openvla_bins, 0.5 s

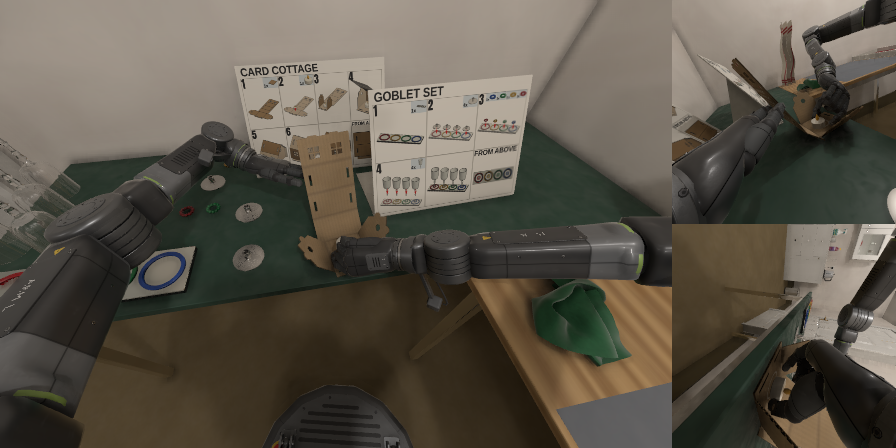R 27 61 540, -34 -20 92, -91 32 -26, 30, tips 15 16 125, 15 78 126, 7 44 74, -10 41 66, -21 39 60. L -115 -58 595, 38 84 39, -92 31 24, 30, tips 56 -103 75, 27 -143 97, 4 -153 102, -18 -144 98, -40 -122 87. Base. Head 3 40. Camera 473, -1 -64 -77

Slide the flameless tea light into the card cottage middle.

124 120 136 128 128 128 80 128 128 128 128 128 128 128 128 128 128 128 128 128 128 128 128 128 128 128 128 128 79 128 128 128 128 128 128 128 128 128 128 128 128 128 128 128 128 128 128 128 128
